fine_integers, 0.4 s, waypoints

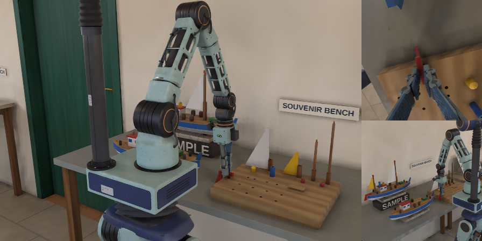R 406 -45 35, 1 -5 -100, 100 1 1, 11. Base. Camera -812 -680 609, 79 55 -26, 57 -82 -1
40642,-4546,3496,21836,22003,-502,1071,0,0,0

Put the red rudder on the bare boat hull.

43171,-1257,6562,21996,21959,-458,0,20,-46,0
